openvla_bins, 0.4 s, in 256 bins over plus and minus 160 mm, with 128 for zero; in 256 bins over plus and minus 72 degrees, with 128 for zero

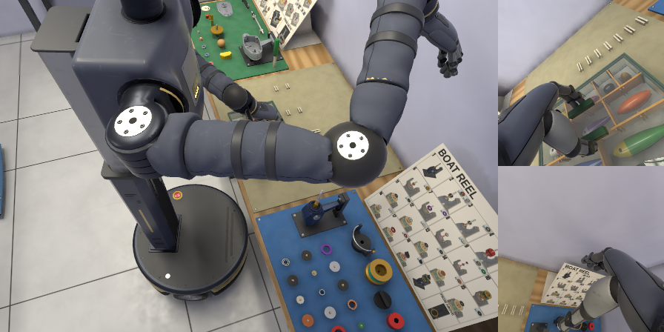R 349 -213 710, -3 53 85, 100 1 2, 96, tips 15 -12 123, 21 106 124, 4 106 125, -13 107 122, -28 104 102. L 56 -120 1179, -3 52 85, -93 29 -21, 65, tips 15 -6 125, 24 -86 125, 6 -86 125, -10 -43 56, -22 -41 51. Base. Camera 1764, 3 -53 -85

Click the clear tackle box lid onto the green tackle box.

128 128 128 128 128 128 255 128 128 128 128 128 128 128 128 128 128 128 128 128 128 128 128 131 134 128 128 128 133 128 128 128 128 128 128 128 128 128 128 128 128 128 128 128 128 128 128
